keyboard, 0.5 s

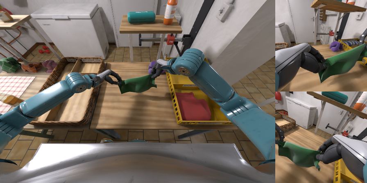R 86 381 348, -36 93 0, 1 0 100, 1, tips 16 41 123, 22 58 126, 5 56 125. L -108 434 347, 72 70 0, 0 0 -100, 2, tips 14 -40 123, 21 -55 124, 4 -59 126. Base. Head 0 57. Camera 582, 0 84 54, 100 0 0

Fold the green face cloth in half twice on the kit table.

R> a11 r37 s12 j14 x1 L> d18 f21 s12 l10 x2
